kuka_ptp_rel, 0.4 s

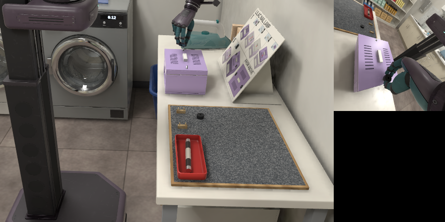R joints -13 84 53 59 -58 100 -172, 491 253 145, 0 0 -100, -59 -81 0, 17, tips 15 30 124, 24 62 125, 6 63 125, -10 43 56, -22 41 51. Torso joints 878. Base. Camera 369 -1260 685, 4 86 -50, 100 -1 5

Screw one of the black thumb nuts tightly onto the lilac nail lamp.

PTP_REL {A1 -0.39, A2 1.41, A3 -0.47, A4 -1.08, A5 -0.58, A6 -0.76, A7 -0.38}
GRIP(2.6)
